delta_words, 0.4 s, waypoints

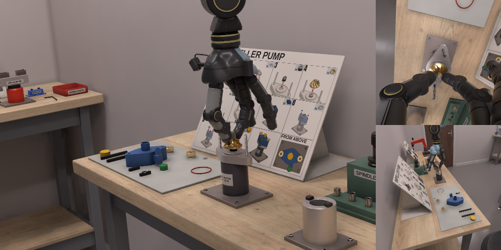R 66 337 1281, 0 100 0, 73 0 68, 10, tips 0 -17 176, 30 95 177, 0 17 178, -30 95 176. Base. Camera 1334, -2 24 97, 100 8 0

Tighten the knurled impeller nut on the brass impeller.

R down 1 away 1 ccw 1 open 7t500495500i500502499m500504500r500502499 B500500500
